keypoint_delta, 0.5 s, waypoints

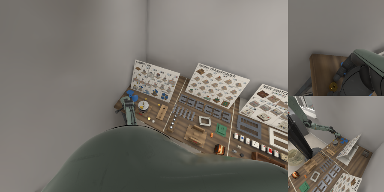R -170 980 508, 0 100 0, -36 0 93, 16, tips 19 32 149, 20 82 150, 8 52 89, -13 48 80. Base. Head -17 57. Camera 1001, 0 84 54, 100 0 0

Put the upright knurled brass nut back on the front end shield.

R500502500499500506502499498t500501500i500499500m500500500r500500500 B500500500
